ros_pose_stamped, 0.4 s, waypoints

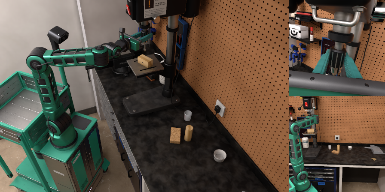R 661 413 563, 32 94 -8, 95 -32 0, 42. Camera 1186 -859 1329, -29 68 -68, 92 39 -1
pose: {position: {x: 0.6612, y: 0.4127, z: 0.5634}, orientation: {x: -0.596, y: -0.427, z: -0.552, w: 0.396}}
gripper: {position: 0.0418}

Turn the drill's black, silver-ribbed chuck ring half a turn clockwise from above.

pose: {position: {x: 0.6669, y: 0.4104, z: 0.5636}, orientation: {x: -0.658, y: -0.335, z: -0.601, w: 0.306}}
gripper: {position: 0.0317}
